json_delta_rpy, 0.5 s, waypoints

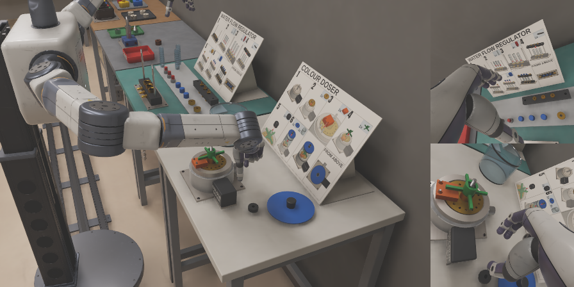R 548 -380 119, 0 0 -100, 38 92 1, 48, tips 15 15 125, 24 78 125, 6 79 125, -10 41 65, -21 39 59. L 478 277 384, 0 0 -100, -86 -52 0, 96, tips 15 12 123, 21 -106 124, 4 -106 125, -13 -107 122, -28 -104 102. Base. Camera 289 -1259 809, 17 82 -55, 98 -21 0

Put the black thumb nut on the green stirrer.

{"right": {"position": {"x": 24.1, "y": -44.3, "z": -57.3}, "rotation": {"roll": -0.1, "pitch": 0.2, "yaw": -7.3}, "thumb": {"thumb_x": 0.1, "thumb_y": -0.4, "thumb_z": 0.0}, "index": {"index_x": 0.0, "index_y": 0.1, "index_z": 0.0}, "middle": {"middle_x": 0.1, "middle_y": 0.7, "middle_z": -0.1}, "ring": {"ring_x": 0.0, "ring_y": -0.5, "ring_z": 0.4}, "little": {"little_x": 0.4, "little_y": 0.1, "little_z": 0.1}}, "left": {"position": {"x": 0.0, "y": -0.1, "z": -0.2}}, "base": {"forward": 0.0, "left": 0.1, "turn_left": 0.0}}
